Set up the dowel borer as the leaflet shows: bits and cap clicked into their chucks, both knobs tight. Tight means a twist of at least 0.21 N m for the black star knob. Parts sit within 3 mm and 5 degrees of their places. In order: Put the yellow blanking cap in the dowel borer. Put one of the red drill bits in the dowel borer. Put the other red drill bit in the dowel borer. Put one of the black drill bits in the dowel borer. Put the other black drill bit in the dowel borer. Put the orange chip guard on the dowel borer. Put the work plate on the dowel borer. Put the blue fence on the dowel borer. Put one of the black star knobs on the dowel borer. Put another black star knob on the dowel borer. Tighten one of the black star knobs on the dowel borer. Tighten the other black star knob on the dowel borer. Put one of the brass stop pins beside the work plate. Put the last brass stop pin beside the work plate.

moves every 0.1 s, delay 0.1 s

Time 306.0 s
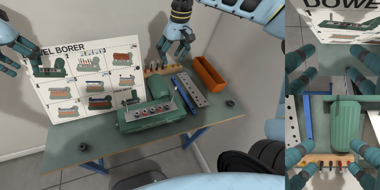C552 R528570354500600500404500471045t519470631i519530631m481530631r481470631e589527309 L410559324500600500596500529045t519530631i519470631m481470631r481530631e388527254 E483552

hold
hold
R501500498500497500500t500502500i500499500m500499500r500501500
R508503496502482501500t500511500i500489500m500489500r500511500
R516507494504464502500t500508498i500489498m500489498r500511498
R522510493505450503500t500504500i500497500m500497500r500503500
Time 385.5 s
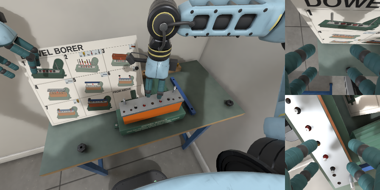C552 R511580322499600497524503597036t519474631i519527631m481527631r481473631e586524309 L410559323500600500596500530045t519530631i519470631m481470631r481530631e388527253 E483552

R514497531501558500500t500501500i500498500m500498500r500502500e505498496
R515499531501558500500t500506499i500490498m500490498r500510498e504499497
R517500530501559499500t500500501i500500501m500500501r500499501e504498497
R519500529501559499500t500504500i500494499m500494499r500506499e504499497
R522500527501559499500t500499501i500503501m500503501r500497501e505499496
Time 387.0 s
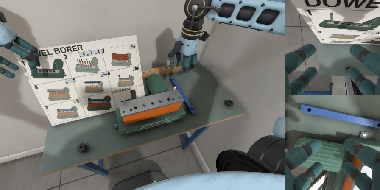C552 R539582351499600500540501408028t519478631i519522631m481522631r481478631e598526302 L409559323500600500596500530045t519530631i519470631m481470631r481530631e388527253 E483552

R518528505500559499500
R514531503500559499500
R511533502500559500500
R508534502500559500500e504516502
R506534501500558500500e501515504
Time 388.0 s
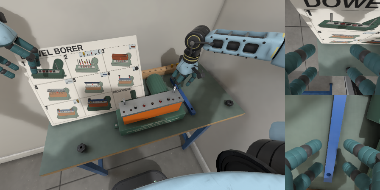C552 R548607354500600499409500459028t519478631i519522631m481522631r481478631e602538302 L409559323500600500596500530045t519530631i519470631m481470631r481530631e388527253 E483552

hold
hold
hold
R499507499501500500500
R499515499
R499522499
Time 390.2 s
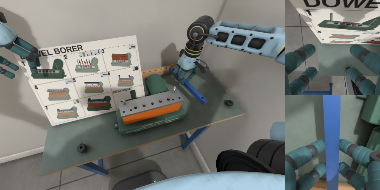C552 R546596353499600501415500447012t519486630i519514631m481514630r481486630e603538301 L409559323500600500596500530045t519530631i519470631m481470631r481530631e388527253 E483552

R466428473500456499500e484472505
R454443464499456499500e478474509
R443460456499456499500e473476513
R436477450499456500500e468478515
R432487447499456500500
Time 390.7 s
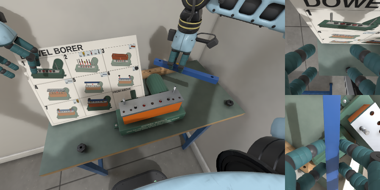C552 R530571341500600501461501408012t519486630i519514631m481514630r481486630e597527303 L409559323500600500596500530045t519530631i519470631m481470631r481530631e388527253 E483552

R433495447499457500500
R435501448499459500500
R445510456499464501500
R460520467499471501500
R476522479499480501500
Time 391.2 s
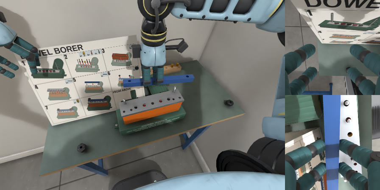C552 R505571322501600500516500401012t519486630i519514631m481514630r481486630e582520310 L410559323500600500596500530045t519530631i519470631m481470631r481530631e388527253 E483552

R489516489
R496507495500495501500
hold
R500500498
hold
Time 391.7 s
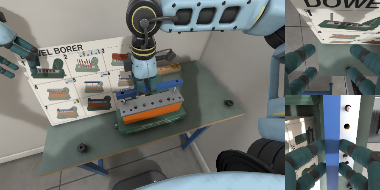C552 R500576318500600500529500404012t519486630i519514631m481514630r481486630e577521312 L410559323500600500596500530045t519530631i519470631m481470631r481530631e388527253 E483552

hold
R501501499
R501503499500500499500
R501505499
R501506499
R501507499
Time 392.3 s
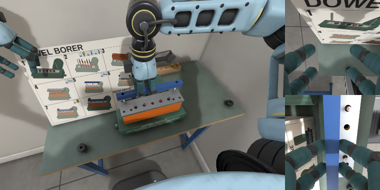C552 R501578318500600500529500404012t519486630i519514631m481514630r481486630e577522312 L410559323500600500596500530045t519530631i519470631m481470631r481530631e388527253 E483552

R501507499e500499500
R501505499
hold
hold
hold
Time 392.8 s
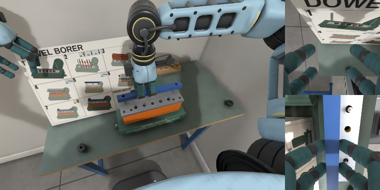C552 R501580318500600500529500404012t519486630i519514631m481514630r481486630e577522313 L410559323500600500596500530045t519530631i519470631m481470631r481530631e388527253 E483552

R500504499
R501509499
R501513499
R501514499
R501513499
R500512499
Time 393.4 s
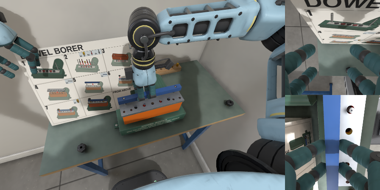C552 R501584318500600500529500404012t519486630i519514631m481514630r481486630e577523313 L410559323500600500596500530045t519530631i519470631m481470631r481530631e388527253 E483552

R500508499
hold
hold
hold
R501501499t500507497i500488495m500489495r500511495 L509512489499497500500t500495500i500505500m500505500r500495500
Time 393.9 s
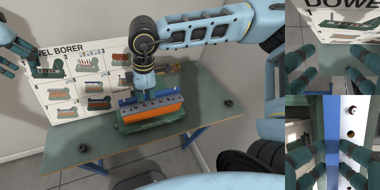C552 R501587318500600500529500404012t519486630i519514631m481514630r481486630e576525314 L410559323500600500596500530045t519530631i519470631m481470631r481530631e388527253 E483552

Rt500499500i500500501m500501500r500500501 L519526477499494500500
Rt500498500i500502500m500502500r500498500 L529541464498490499500t500495500i500505500m500505500r500495500
R501497499t500496500i500504500m500504500r500496500 L535550456497487499500t500495500i500506500m500506500r500495500
R502483499i500504499m500504500r500496499 L539556451497486498500t500493498i500511497m500511497r500489497
R507467500500498500500t500501500i500500499m500501500r500500499 L540558449496485498500t500498500i500503500m500503500r500497500
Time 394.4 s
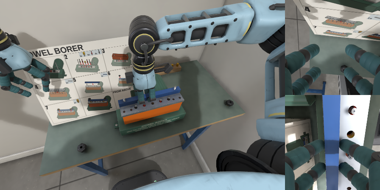C552 R501587318500600500529500404019t519482630i519517631m481517631r481482631e577525314 L418572312500600498592501540031t519523631i519476631m481476631r481524631e384531248 E483552

R527462503500493501500t500498500i500504500m500503500r500498500 L541559447496485497500t500492498i500513496m500513496r500487496e489516483
R550467506500487501500t500497501m500503501r500497501 L541559447496485497500t500501501i500497501m500497501r500503501e491515486
R570479509499483501500 L541557449496485497500e493517491
R580488511499481501500m500502500 L540554452497486497500e495517495
R584496511499480501500t500499500 L534546458497488497500i500497501m500497501r500503501
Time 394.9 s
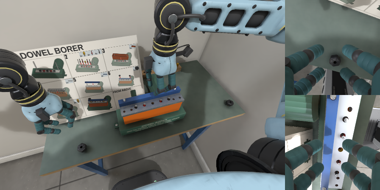C552 R513575320499600500540500408025t519479631i519521631m481521631r481479631e590525308 L433594294503600494583501556023t519520631i519481630m481481630r481519630e379538242 E483552

R584499511499480501500i500501500 L527537466498490497500
R585500510499480500500 L517523477
R585500510499480500500
R585501510499481500500 L503504495
R585501510498481500500
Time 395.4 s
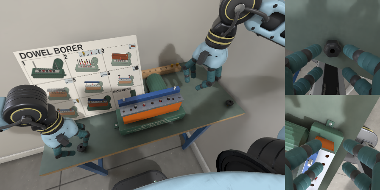C552 R550574326496600498565501424027t519478631i519522631m481522631r481478631e613540290 L443608282507599493575500566027t519522631i519478631m481478631r481522631e378543241 E483552

R585501510498481500500
R584502510498480499500
R583508510499480499500
R579518509499480499500
R570536508498480499500
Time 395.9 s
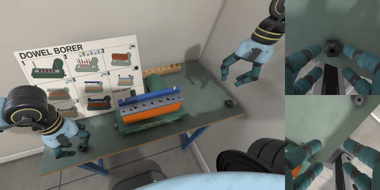C552 R583575331495600494583501445027t519478631i519522631m481522631r481478631e621551274 L443608282507599492575500566027t519522631i519478631m481478631r481522631e378543241 E483552

R557552506498480499500
R541564504498481499500
R527568502499482499500
R515562500500485499500
R508552499500488499500
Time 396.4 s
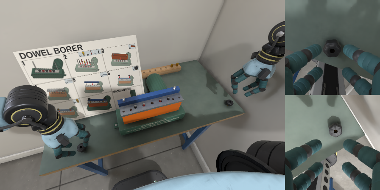C552 R602594333496599490594500466027t519478631i519522631m481522631r481478631e622555266 L443608282507599492575500566027t519522631i519478631m481478631r481522631e378543241 E483552

R503534499501492500500
hold
hold
hold
hold
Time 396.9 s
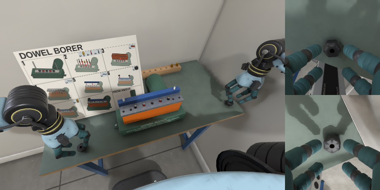C552 R604608334497599490597500477027t519478631i519522631m481522631r481478631e623555265 L443608282507599492575500566027t519522631i519478631m481478631r481522631e378543241 E483552

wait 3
R499499499 L499500499
hold
hold
R499507499500500499500 L498508499
R498515499 L498517499
R498523499 L498524499
R499524499t500505500i500495500m500496500r500505500e499503502 L499526499t500495500i500505500m500505500r500495500
R500519499 L500520499
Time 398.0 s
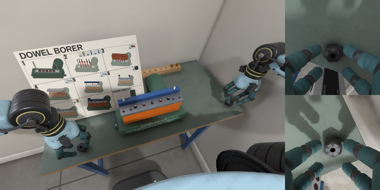C552 R603612334498599490597500477027t519478631i519522631m481522631r481478631e623555265 L442613282507599492575500566027t519522631i519478631m481478631r481522631e378545242 E483552

R500511499t500505500m500496500r500505500 L500512499t500495500i500505500m500505500r500495500
Rt500505500i500495500m500496500r500505500 Lt500495500i500505500m500505500r500495500
R499501499t500505500i500495500m500496500r500505500 Lt500495500i500505500m500505500r500495500
Rt500505500m500496500r500505500 Lt500495500i500505500m500505500r500495500
Rt500504500i500495500m500496500r500505500 Lt500496500i500505500m500505500r500495500
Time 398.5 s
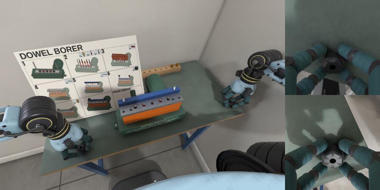C552 R604618334498599490597500477013t519486631i519515631m481516631r481485631e623556265 L442618282507599492575500566013t519514631i519485631m481485631r481515631e378547243 E483552

Ri500496500m500496500 Lt500498500i500503499m500504499r500497499
Rm500496500 Lt500496498i500507497m500508497r500492497
Rt500503499i500496498m500496499r500505498 Lm500509496r500491496
Rt500501500i500499500m500498500r500501500 Lt500498498i500504498m500507497r500493497
Lt500498499i500503499m500507497r500493497
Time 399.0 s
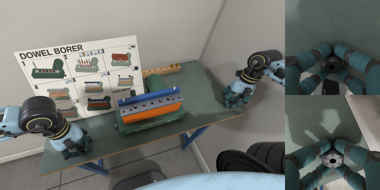C552 R603618334498599490597500477003t519491631i519510631m481511631r481490631e623556265 L442618282507599492575500566001t519509630i519492630m481488631r481512631e378547243 E483552

Ri500497501m500501501r500504501 Lt500497498i500504498m500507497r500494497
Rt500499500i500496500m500501500r500505500 Lr500495498
Ri500495500 Lt499496499i500505498m500507497r500494498
Rt500503499i500496498m500495498r500504498
Rt500507497i500491495m500489496r500510495
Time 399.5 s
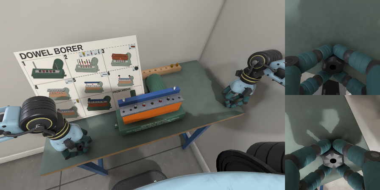C552 R603618334498599490597500477001t519490631i519508631m481512631r481493632e623556265 L443618282507599492575500566000t519508629i519493629m481492629r481508629e378547243 E483552

Rt500511496i500486492m500483493r500515492
Rt500510496i500485492r500516492
hold
Rr500515492
Ri500485493
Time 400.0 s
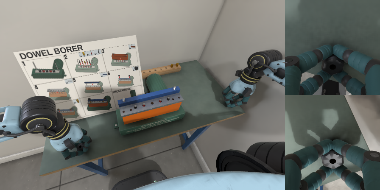C552 R603618334498599490597500477000t519494630i519506630m481507630r481495630e623556265 L443618282507599492575500566000t519507629i519493629m481492629r481508629e378547243 E483552

hold
hold
R498482499500495500500 L500484499500495500500
R494466499500488500500 L502469501500488500500
R482456498500473500500 L509458506500474501500
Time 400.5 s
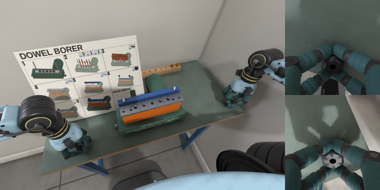C552 R603616334498599490598500479000t519494630i519506630m481507630r481496630e623556265 L443616282507599492573500568000t519507629i519493629m481492629r481508629e378547242 E483552

R469455496500460500500 L517456512500461500500t499495498i500507497m500508497r500493497
R457460495500450500500 L524458518500452500500t499494497i500508496m500509496r500492496e512478521
R451464495499446500500 L529461521500448500500t499493497i500510496m500511496r500490496e515477526
R447467495499445500500 L531464522500446500500i500510495e520474529
R445469494499445500500 L533465523500446500500i500511495m500511495
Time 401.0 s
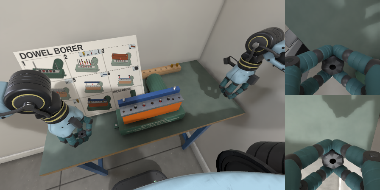C552 R590599333504600491593499537000t519494630i519506630m481507630r481496630e622554269 L451599288509600497525500597000t519507629i519494629m481493630r481507629e381539247 E483552

R445470494500444500500 L534467524500445500500
R444471493499444500500 L534467525500446500500
R444471493499444501500 L534468525500446500500i500509496m500510496
R444472493499444501500 L535467525500446500500e535470525
R444472493499444501500 L535468524500445499500t499494497m501509496r501492496e538469522
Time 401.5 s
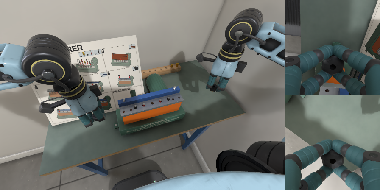C552 R568587331510599497540499591000t519494630i519506630m481507630r481496630e618548281 L464586299507600503451500587000t519507629i519494629m481493630r481507629e392528260 E483552

R444471493500444501500e478477534 L535469525501445500500i500508496
R444471493500444501500e475474533 L536471526501445500500t499495498m501508496r501493497
R444472494500444501500e472473532 L536477526501447500500m501508496r501493497
R443476494499445501500e468474532 L530492521501456499500
R444482494499447501500e467478530 L521508514501467499500
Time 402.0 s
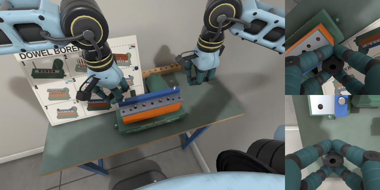C552 R548577329510599504472499596000t519494630i519506630m481507630r481496630e609539295 L477575309502600507407500536000t519507629i519494629m481493630r481507629e409516268 E483552

R454498494499455501500 L511513508501480499500i500507497m501508497r501493497
R467512495500466501500 Lm501507497r501493497
R482515496500479501500 Lm501507497r501493497
R492510497 L500501499t499498499i500503498m501504498r501497499
Lm501504498r501498499
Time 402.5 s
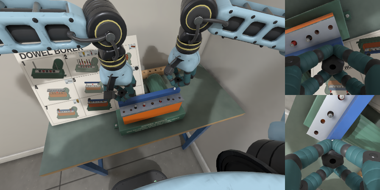C552 R531576327506599508424500565000t519494630i519506630m481507630r481496630e600534303 L483577313500600508400500506000t519507629i519494629m481493630r481507629e416515272 E483552

Lm501504498r501497499
Lt499496499i500504499m501505498r501496499
Li500506498m501506498r501495498
R499500498 L500500498t499495498m501506497r501494497
R499502498499500500500 L500502498499500501500t499497498i500505498m501505498r501495498
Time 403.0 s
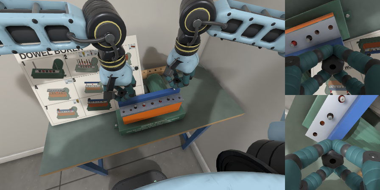C552 R530577327505600508422499562000t519494630i519506630m481507630r481496630e600535303 L483578313501600508400500506000t519507630i519494629m481492630r481508630e416515272 E483552

R499504498 L500504497498500501500t499498499i500503499m501504499r501497499
R499506499 L500505498m501503499r501498499
R499506499 L500506498m501503498r501498499
R499506499 L500506499m501503498r501499499
R500505498 L500505498m501503499r501499500
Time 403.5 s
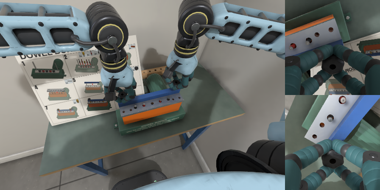C552 R530579327505600507422500562000t519494630i519506630m481507630r481496630e600535303 L483580313500600506400499506000t519507630i519494629m481492630r481508630e417516272 E483552

Lm501503499r501498499
Rt499509496i501486493m501486494r501514493 L499501499
Li500504498m501503499r501497499
hold
hold
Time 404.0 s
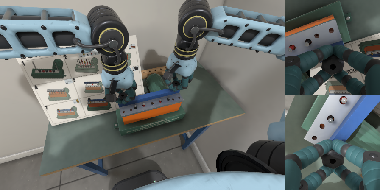C552 R530580327505600507422500562000t519494630i519506630m481507630r481495631e600536303 L483581313500600506400499506000t519507630i519494629m481492630r481508630e417516273 E483552

R499501499 L499502498
R499503499499500501500 L499504499m501503499r501498500
R499504499496500503500 L499504499497500500500
R499503499493504505500 L499503500494504500500
R499501499495525506500 L499501499494524500500m501503499r501499499
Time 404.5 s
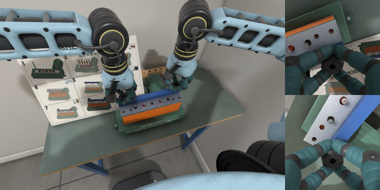C552 R530581327504600506422500562000t519494630i519505630m481507630r481495631e601537303 L483582313500600506400500506000t519507630i519494629m481491630r481508630e417517273 E483552

R499501499497549504500e503499497 L499501499496548501500
R499501499499567502500 L499501499498567500500i500506497m501503499r501498499
R499501499499573501500 L498501499499574500500t500497499i500507497m501503499r501496499
R499501499499562501500 L498501499500563500500t500496498i500507496m501503499r501495498
R499501498500547501500 L499501499500548500500m501503499r501495498
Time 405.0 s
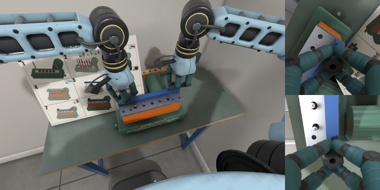C552 R530581327500600500482500598000t519494630i519505630m481506630r481496630e601536302 L483582313501600500429501570000t519507630i519494629m481493630r481508630e416522276 E483552

R499501498500535500500 L499501499500535501500m501503499r501496498
R499501499500530500500i501486492m501487493r501513493 L499500499500529501500i500506497m501504498r501496498
R499501499500528500500e501497499 L499500499500527500500t499495498i500508497m501506498r501494498
R499501499500530501500 L499500499500530500500i500509496m501507498r501493497
R499501499500543501500i501486493m501487493r501512494 L499500499500544500500t499494497i500510495m501507497r501492496
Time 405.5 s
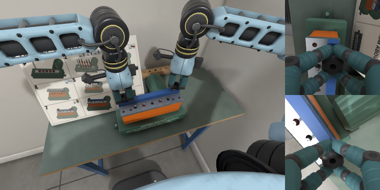C552 R530581327501600500527500596000t519494630i519505630m481506630r481496630e601536303 L483582313500600499467500594000t519507629i519494629m481493629r481508630e416525277 E483552

R499501499500559501500 L499500499501559500500i500508496m501507497r501492496
R499501499500571500500e500496499 L499501499500571500500m501506497r501493497
R499501499500577500500 L499500499500577500500t499495498i500507497m501505498r501493498
R499501499501579500500 L499500499500579500500m501505498r501493497
R499501499501580500500 L499500499501580500500m501505498r501492497
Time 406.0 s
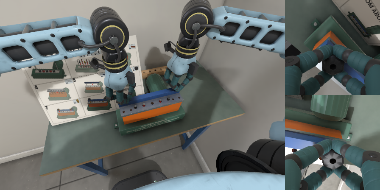C552 R530582327500600499592500539000t519494630i519505630m481507629r481496630e602535302 L483582313500600499554501584000t519507629i519494629m481494629r481508630e415530278 E483552

R499501498501580500500e500495498 L499501498501580500500m501505498r501493497
R499501498500580500500 L499501498501580500500i500507497m501504498r501494497
R499501498500580500500 L499500498500580500500t499496498i500506498m501504499r501494498e500508502
R499501498500580499500i501487493m501487494r501512494 L499500498500580500500i500507497m501502499r501495498
R499501498500580499500i501487493m501487494r501512495 L499500498500579500500m501502499r501495498
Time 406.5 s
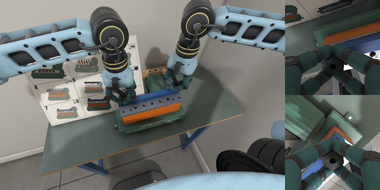C552 R530582327499600500583500444000t519494630i519505630m481507629r481496630e602533301 L483582313500600500600500499000t519507629i519494629m481494629r481508630e415534279 E483552

R499501498500580499500t499510495i501486493m501487494r501512495e499494499 L499501498500579500500t499497498m501502499r501496498
R499501498500580499500i501486493m501487494r501512495 L499501498500580500500m501502500r501496499
R499501498500580499500i501486493m501487494r501512494 L499500498500580500500t499496498i500507496m501503499r501495498
R499501498500580499500i501486493m501487494r501512494 L499500498500580500500t499494498i500510495m501506498r501492497
R499501498500580499500e499495499 L499500498500580500500t499493497i500511494m501507497r501491496
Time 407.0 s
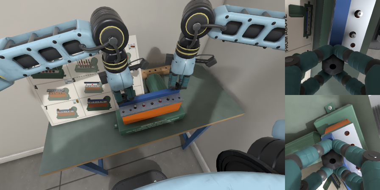C552 R530582327499600500475500403000t519494630i519505630m481507629r481496630e602532300 L483582313500600500533500406000t519507629i519494629m481493630r481508630e415538280 E483552

R499501498500580499500i501486493m501487494r501511494 L499500498500580500500t499493497i500512494m501508497r501491496
R499501498500572500500t499507496i501490495m501490496r501509496 L498500498500572500500t500496498i500509496m501506498r501494497
R499501498500530500500t500503499i500496499m500497499r500503499 L498500498500530500500t500499499i500503498m500502499r500498499
R499501498499483500500t500499500i500501500m500501500r500499500 L498500498500482499500t500502500i500499500m500499500r500501500
R499501498499445499500t500497500i500503500m500503500r500497500e499501502 L499500498500444499500t500504500i500497500m500497500r500504500e499493499
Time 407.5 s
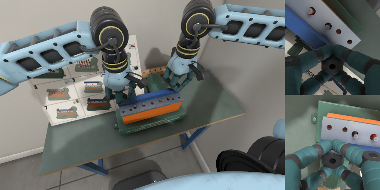C552 R530581327499600501411500454000t519493630i519506631m481507630r481495630e602530300 L483582313500600500450500413000t519506629i519494629m481493630r481507630e415540281 E483552

R499501498500428499500t500495500i500505500m500505500r500496500 L499500498500427499500t500505500i500495500m500495500r500506500
R499501498500422500500t500488500i500513500m500514501r500486500 L499500499500421500500t499511501i500488501m500490500r500512501
R499500498500420500500t499487500i500514499m500515501r500485500 L499500499500420500500t499510502i500486502m500488501r500511501
R499499499500420500500t500492500i500510499m500510501r500487499e499503502 L499499500500419500500i500485502r500507501
R499497499500420500500t500498501i500503500m500501501r500495500 L499498499500419500500i500489502m500497501r500502501
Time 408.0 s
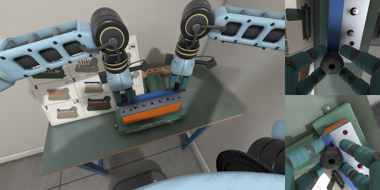C552 R530582327500600500490500401022t519480630i519519631m481520630r481481631e602532301 L483582313500600500545500411019t518518630i519483630m481482630r481518630e415538280 E483552

R499497499500420500500r500501501 L499497498500420500500i500498501
R500498499500420500500r500503501 L500497498501420500500i500503500
R500499499501420500500t500501500m500499500e499503502 L499499499501420500500i500504500e500488497
R500500499501420500500 L499499499500420500500
R499499499500420501500 L499499499500420499500
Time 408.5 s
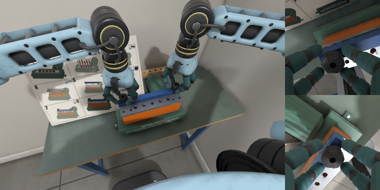C552 R530582327500600500585500448023t519480631i519520631m481519631r481480631e602534301 L483582313499600500600501503023t518519631i519480631m481480631r481519631e415534280 E483552

R499499498500420500500 L499499499500420500500
R499499499500421500500e500502501 L500500499500420500500
R500500499500421500500 L500500499500420500500
R500500499500420500500 L500500498500421500500
R500500498500423500500 L499499498500423500500e502485495
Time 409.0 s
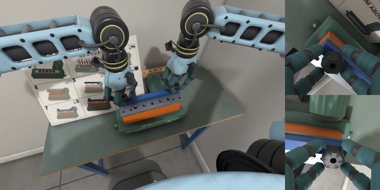C552 R530581327500600500590500544023t519481631i519520631m481519631r481480631e602535302 L483582313500600500551500586023t518519631i519480631m481480631r481519631e415530278 E483552

R499499498500437500500 L499499499500437500500
R499499499500453500500 L499499499500453500500
R499499499500465500500e500499500 L499500499500465500500
R499499499500471500500 L499500499500471500500
R499499499500473500500 L500500499500473500500
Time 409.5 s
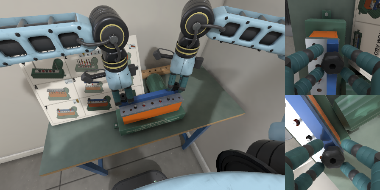C552 R530581327500600500523500597023t519481631i519520631m481519631r481480631e601536302 L483582313500600500465500594023t518519631i519480631m481480631r481519631e416525277 E483552

R499500499500471500500m500499500r500501500 L500499498500471500500m500501500r500499500
R500500499500457500500t500504499i500495499m500494498r500507498 L499499498500457500500t500496499i500506498m500506498r500494498
R500500499500444500500t500505500i500496500m500495500r500505500 L499499499500444500500t500496500i500504500m500505500r500495500
R500499498500445500500t500505500i500496500m500496500r500505500 L499499499500446500500t500496500i500504500r500496500
R499499498500456500500t500504501i500497501m500497501r500504501e499500501 L499499499500456500500t500496501i500503501m500503501r500497501
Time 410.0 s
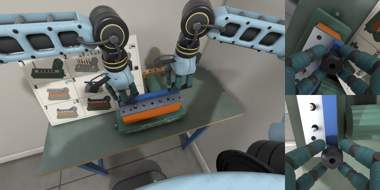C552 R530581327500600500475500597017t519484631i519517630m481515630r481484631e602537302 L483581313500600500426500567017t518517631i519484630m481484630r481515630e416522276 E483552

R499499498500466500500t500505500i500496500m500496500r500505500 L499500499500466500500t500496500i500503500m500504500r500496500
R499499499500471500500i500496500m500496500 L499500499500471500500t500495500i500504500m500505500r500496500
R499500499500473500500t500501500m500499500r500501500 L499500498500473500500i500504500
R499500499500475500500t500504498i500495498m500494498r500507497 L499499498500475500500t500498499i500503499m500503499r500497499
R499499498500482500500t500507497i500491496m500489496r500512495 L499499498500482500500t500496497i500507497m500508496r500492496
